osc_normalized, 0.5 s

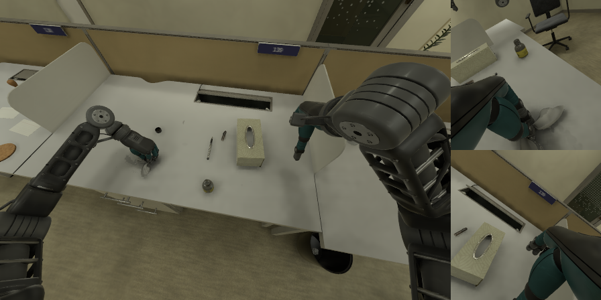R 495 -129 1001, 0 0 -100, 100 0 0, 96, tips 15 -12 123, 21 106 124, 4 106 125, -13 107 122. L 456 371 766, -14 0 -99, 0 100 0, 0, tips 14 -36 126, 20 -49 125, 4 -47 125, -12 -47 122. Base. Head 10 58. Camera 227 12 1320, 52 9 -85, 18 -98 0

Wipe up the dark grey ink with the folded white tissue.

[0.000, 0.000, 0.000, 0.000, 0.000, 0.000, -1.00, 0.000, 0.000, 0.000, 0.000, 0.000, 0.000, 0.000, 0.000, 0.000, 0.000, 0.000, 0.000, 0.015, -0.029, 0.000, 0.000, 0.000, 0.000, 1.00, 0.000, 0.000, 0.000, 0.000, 0.000, 0.000, 0.000, 0.000, 0.000, 0.000, 0.000, 0.000, 0.000, 0.000, 0.000, 0.000, 0.000]
